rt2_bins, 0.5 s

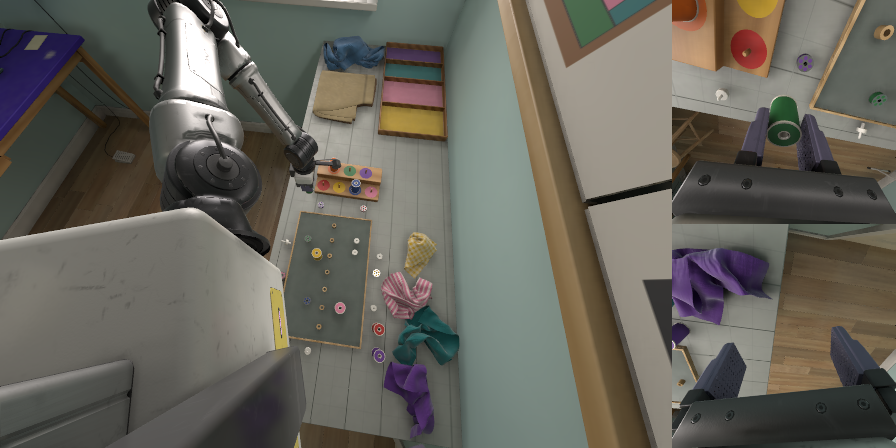R 292 -322 148, 0 0 -100, 0 -100 0, 94. L 158 487 123, 0 0 -100, -26 -97 0, 33. Head 79 69. Camera 171 55 815, 7 35 -93, 98 -20 0

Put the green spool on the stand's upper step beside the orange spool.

0 128 128 128 128 128 128 0 202 159 147 128 128 128 188 128 128
